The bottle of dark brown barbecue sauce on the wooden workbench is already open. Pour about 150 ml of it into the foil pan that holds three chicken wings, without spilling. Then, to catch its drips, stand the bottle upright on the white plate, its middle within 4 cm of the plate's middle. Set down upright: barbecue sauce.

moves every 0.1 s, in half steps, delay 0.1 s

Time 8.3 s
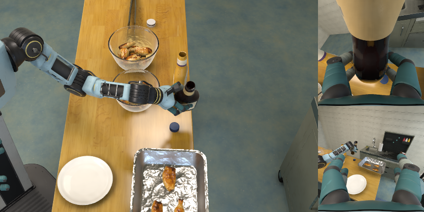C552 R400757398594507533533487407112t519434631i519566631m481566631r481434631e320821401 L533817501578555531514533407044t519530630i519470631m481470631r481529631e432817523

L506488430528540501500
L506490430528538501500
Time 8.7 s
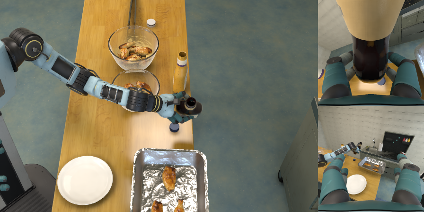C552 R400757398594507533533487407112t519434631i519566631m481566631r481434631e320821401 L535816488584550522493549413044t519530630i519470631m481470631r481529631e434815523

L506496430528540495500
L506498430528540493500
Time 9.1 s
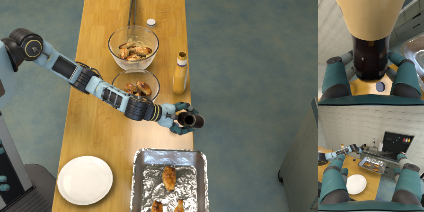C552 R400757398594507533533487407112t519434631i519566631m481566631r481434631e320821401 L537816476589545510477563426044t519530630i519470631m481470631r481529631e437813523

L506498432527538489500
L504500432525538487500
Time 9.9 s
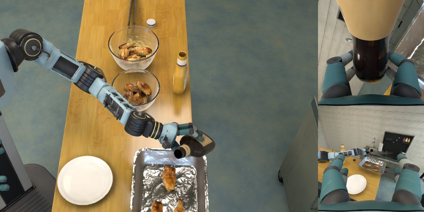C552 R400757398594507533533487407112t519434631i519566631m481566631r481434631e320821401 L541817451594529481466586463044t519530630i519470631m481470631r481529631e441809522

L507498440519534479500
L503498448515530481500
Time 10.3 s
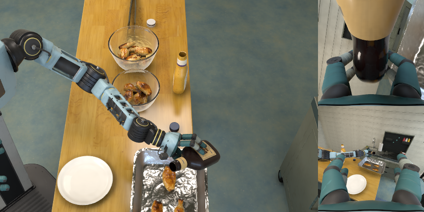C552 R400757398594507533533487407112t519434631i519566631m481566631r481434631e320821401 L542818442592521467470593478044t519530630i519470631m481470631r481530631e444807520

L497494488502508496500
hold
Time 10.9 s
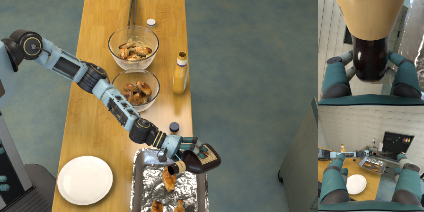C552 R400757398594507533533487407112t519434631i519566631m481566631r481434631e320821401 L543818440591520464471594480044t519530630i519470631m481470631r481530631e444807520

hold
L496494500500500498500
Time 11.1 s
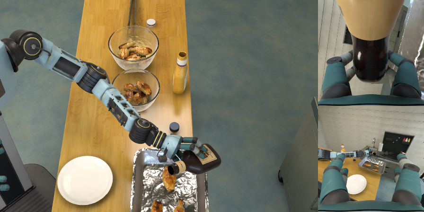C552 R400757398594507533533487407112t519434631i519566631m481566631r481434631e320821401 L543818440591520464471594480044t519530630i519470631m481470631r481530631e444807520

L496496502504500494500
L498496504511500483500
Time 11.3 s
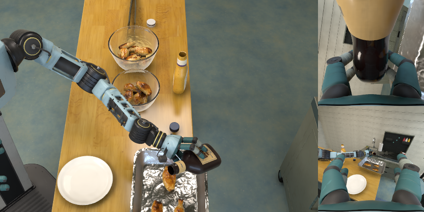C552 R400757398594507533533487407112t519434631i519566631m481566631r481434631e320821401 L543817440591520464472594480044t519530630i519470631m481470631r481530631e444807520

L500496504517500475500
L500496502522500469500
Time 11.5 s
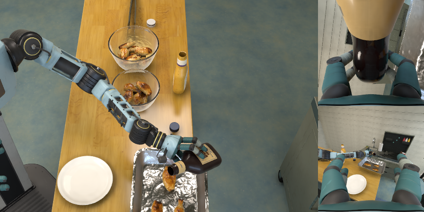C552 R400757398594507533533487407112t519434631i519566631m481566631r481434631e320821401 L543817440592515464478596485044t519530630i519470631m481470631r481530631e443808520

L498496502524500465500
L496494500526500463500
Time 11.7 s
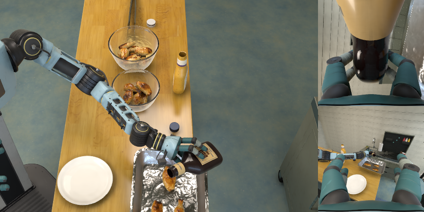C552 R400757398594507533533487407112t519434631i519566631m481566631r481434631e320821401 L543817441593508465488599492044t519530630i519470631m481470631r481530631e442809518

L494492498526500463500
L490488497526500463500
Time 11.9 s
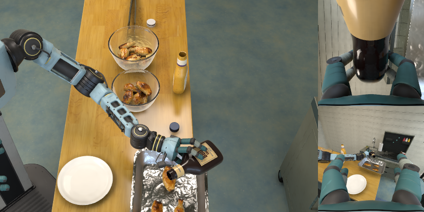C552 R400757398594507533533487407112t519434631i519566631m481566631r481434631e320821401 L543817440594501466499600499044t519530630i519470631m481470631r481530631e441810517

L486482495526500463500
L484474493526500463500
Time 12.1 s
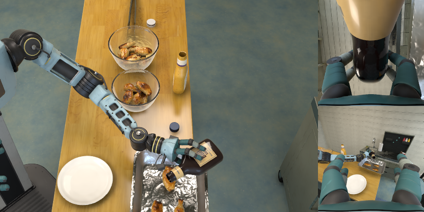C552 R400757398594507533533487407112t519434631i519566631m481566631r481434631e320821401 L543816440594493465510599507044t519530630i519470631m481470631r481530631e441810517

L483466491526500463500
L481462489524500463500
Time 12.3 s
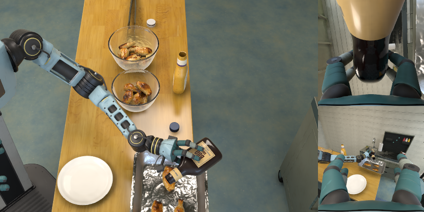C552 R400757398594507533533487407112t519434631i519566631m481566631r481434631e320821401 L541813439592485464521597515044t519530630i519470631m481470631r481530631e441810517

L479460487524500463500
L475458487524500463500
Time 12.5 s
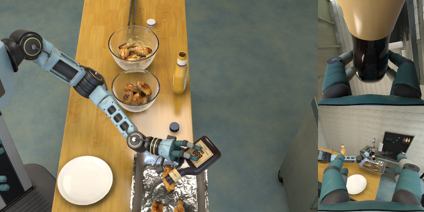C552 R400757398594507533533487407112t519434631i519566631m481566631r481434631e320821401 L540810438590478463531593521044t519530630i519470631m481470631r481530631e442810517

L475458485524500465500
L475462487522500469500
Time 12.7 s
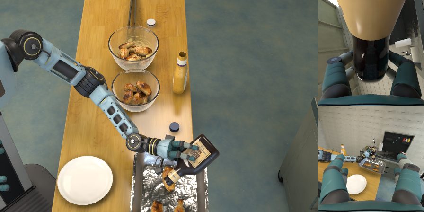C552 R400757398594507533533487407112t519434631i519566631m481566631r481434631e320821401 L538807437588471461541587528044t519530630i519470631m481470631r481530631e442809517

L479468489517500475500
L486480493511500485500
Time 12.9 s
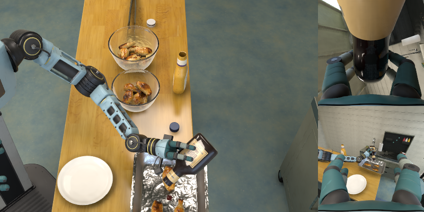C552 R400757398594507533533487407112t519434631i519566631m481566631r481434631e320821401 L536804436585466459548581533044t519530630i519470631m481470631r481530631e443808518

hold
hold
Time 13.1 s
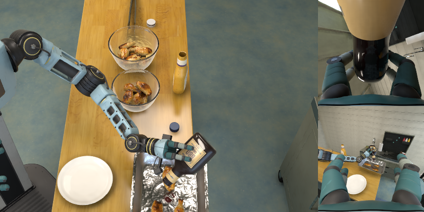C552 R400757398594507533533487407112t519434631i519566631m481566631r481434631e320821401 L536803435584465459550579535044t519530630i519470631m481470631r481530631e443808518

hold
hold
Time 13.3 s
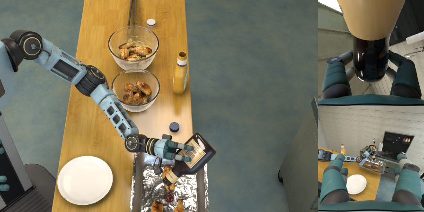C552 R400757398594507533533487407112t519434631i519566631m481566631r481434631e320821401 L536803435584465459550579535044t519530630i519470631m481470631r481530631e443808518

hold
hold
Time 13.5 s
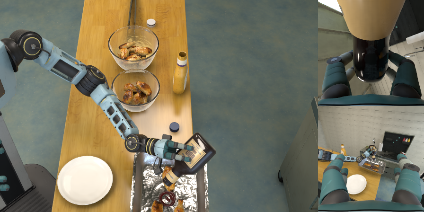C552 R400757398594507533533487407112t519434631i519566631m481566631r481434631e320821401 L536803435584465459550579535044t519530630i519470631m481470631r481530631e443808518

hold
hold
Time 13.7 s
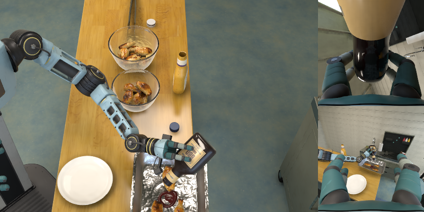C552 R400757398594507533533487407112t519434631i519566631m481566631r481434631e320821401 L536803435584465459550579535044t519530630i519470631m481470631r481530631e443808518

hold
hold
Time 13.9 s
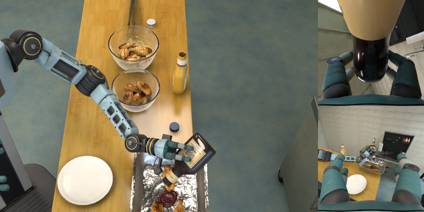C552 R400757398594507533533487407112t519434631i519566631m481566631r481434631e320821401 L536803435584465459550579535044t519530630i519470631m481470631r481529631e443808518

hold
hold
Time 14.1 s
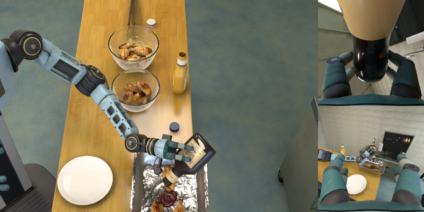C552 R400757398594507533533487407112t519434631i519566631m481566631r481434631e320821401 L536803435584465459550579535044t519530630i519470631m481470631r481529631e443808518

hold
hold
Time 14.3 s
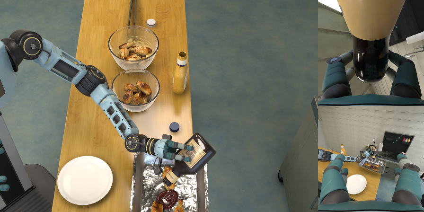C552 R400757398594507533533487407112t519434631i519566631m481566631r481434631e320821401 L536803435584465459550579535044t519530630i519470631m481470631r481529631e443808518

hold
hold
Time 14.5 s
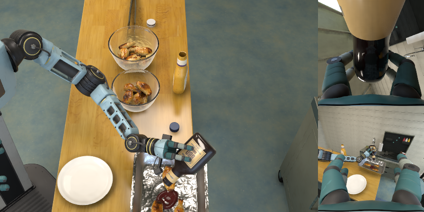C552 R400757398594507533533487407112t519434631i519566631m481566631r481434631e320821401 L536803435584465459550579535044t519530630i519470631m481470631r481529631e443808518

hold
hold
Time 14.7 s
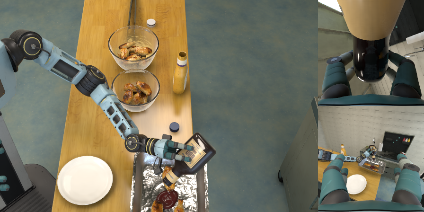C552 R400757398594507533533487407112t519434631i519566631m481566631r481434631e320821401 L536803435584465459550579535044t519530630i519470631m481470631r481529631e443808518

L496496502498500500500
hold
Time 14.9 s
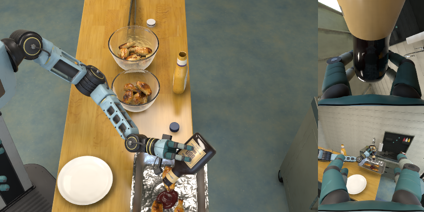C552 R400757398594507533533487407112t519434631i519566631m481566631r481434631e320821401 L536803435584465459550579535044t519530630i519470631m481470631r481529631e443808518

hold
hold
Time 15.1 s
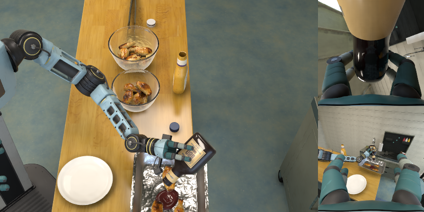C552 R400757398594507533533487407112t519434631i519566631m481566631r481434631e320821401 L536803435584465459550579535044t519530630i519470631m481470631r481529631e443808518

hold
hold
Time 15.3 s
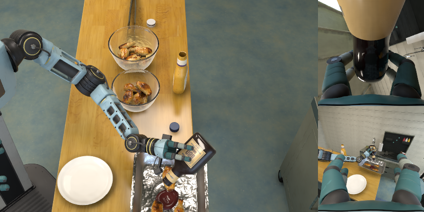C552 R400757398594507533533487407112t519434631i519566631m481566631r481434631e320821401 L536804435584465459550579535044t519530630i519470631m481470631r481529631e443808518

hold
hold
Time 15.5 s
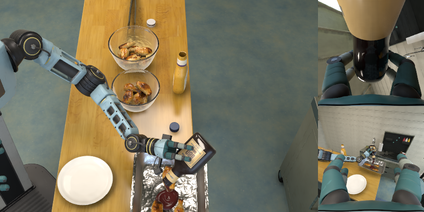C552 R400757398594507533533487407112t519434631i519566631m481566631r481434631e320821401 L536804435584465459550579535044t519530630i519470631m481470631r481529631e443808518

hold
hold
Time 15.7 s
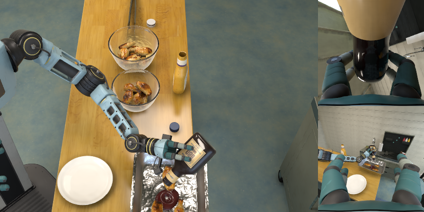C552 R400757398594507533533487407112t519434631i519566631m481566631r481434631e320821401 L536804435584465459550579535044t519530630i519470631m481470631r481529631e443808518

hold
hold
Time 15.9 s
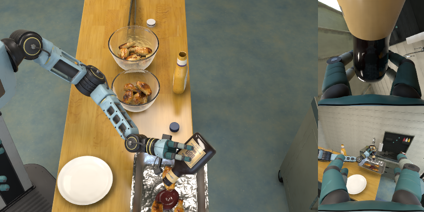C552 R400757398594507533533487407112t519434631i519566631m481566631r481434631e320821401 L536803435584465459550579535044t519530630i519470631m481470631r481529631e443808518

hold
hold
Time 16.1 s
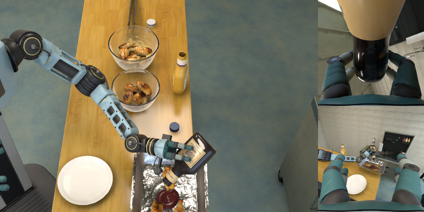C552 R400757398594507533533487407112t519434631i519566631m481566631r481434631e320821401 L536803435584465459550579535044t519530630i519470631m481470631r481529631e443808518

hold
hold
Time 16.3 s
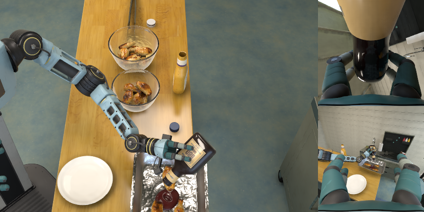C552 R400757398594507533533487407112t519434631i519566631m481566631r481434631e320821401 L536803435584465459550579535044t519530630i519470631m481470631r481529631e443808518

hold
hold
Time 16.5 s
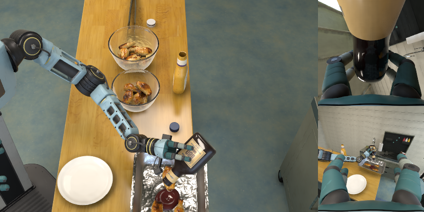C552 R400757398594507533533487407112t519434631i519566631m481566631r481434631e320821401 L536803435584465459550579535044t519530630i519470631m481470631r481529631e443808518

hold
hold
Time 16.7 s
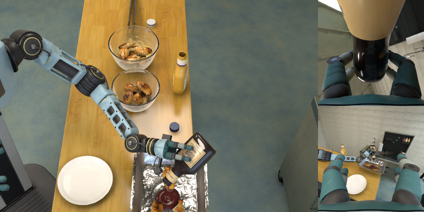C552 R400757398594507533533487407112t519434631i519566631m481566631r481434631e320821401 L536803435584465459550579535044t519530630i519470631m481470631r481529631e443808518

hold
hold
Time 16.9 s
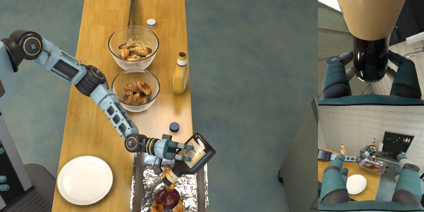C552 R400757398594507533533487407112t519434631i519566631m481566631r481434631e320821401 L536803435584465459550579535044t519530630i519470631m481470631r481529631e443808518

hold
hold
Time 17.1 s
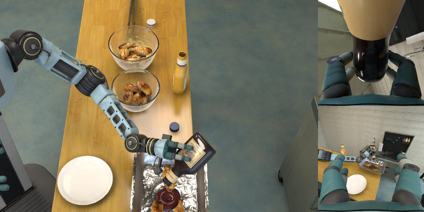C552 R400757398594507533533487407112t519434631i519566631m481566631r481434631e320821401 L536803435584465459550579535044t519530630i519470631m481470631r481529631e443808518

hold
hold
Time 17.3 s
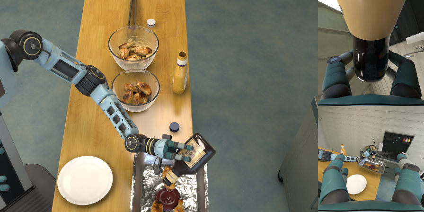C552 R400757398594507533533487407112t519434631i519566631m481566631r481434631e320821401 L536803435584465459550579535044t519530630i519470631m481470631r481529631e443808518

hold
hold
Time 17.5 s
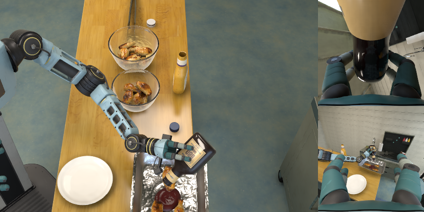C552 R400757398594507533533487407112t519434631i519566631m481566631r481434631e320821401 L536803435584465459550579535044t519530630i519470631m481470631r481529631e443808518

hold
hold
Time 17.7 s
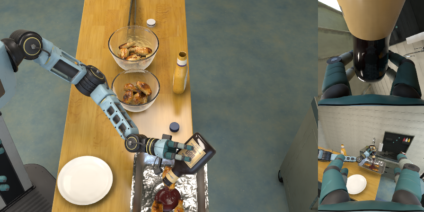C552 R400757398594507533533487407112t519434631i519566631m481566631r481434631e320821401 L536803435584465459550579535044t519530630i519470631m481470631r481529631e443808518

hold
hold
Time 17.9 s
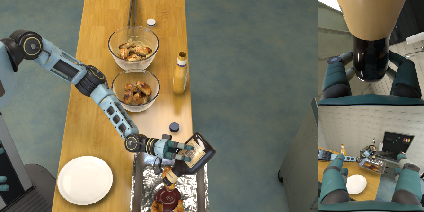C552 R400757398594507533533487407112t519434631i519566631m481566631r481434631e320821401 L536803435584465459550579535044t519530630i519470631m481470631r481529631e443808518

hold
hold
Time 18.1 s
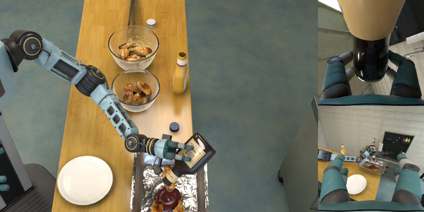C552 R400757398594507533533487407112t519434631i519566631m481566631r481434631e320821401 L536803435584465459550579535044t519530630i519470631m481470631r481529631e443808518

hold
hold
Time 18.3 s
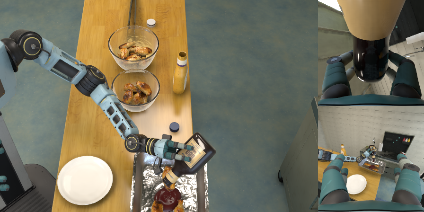C552 R400757398594507533533487407112t519434631i519566631m481566631r481434631e320821401 L536803435584465459550579535044t519530630i519470631m481470631r481529631e443808518

hold
hold
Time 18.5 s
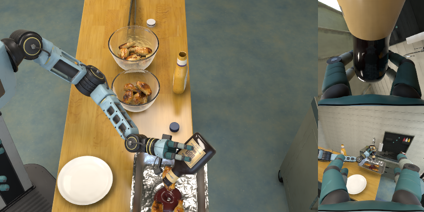C552 R400757398594507533533487407112t519434631i519566631m481566631r481434631e320821401 L536803435584465459550579535044t519530630i519470631m481470631r481529631e443808518

hold
hold
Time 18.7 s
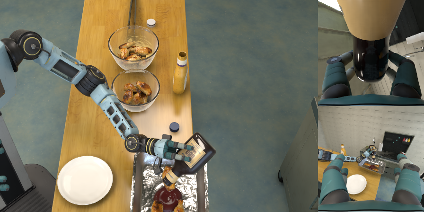C552 R400757398594507533533487407112t519434631i519566631m481566631r481434631e320821401 L536803435584465459550579535044t519530630i519470631m481470631r481529631e443808518

hold
hold
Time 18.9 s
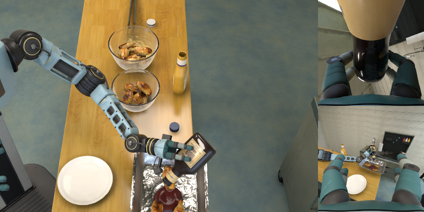C552 R400757398594507533533487407112t519434631i519566631m481566631r481434631e320821401 L536803435584465459550579535044t519530630i519470631m481470631r481529631e443808518

hold
hold
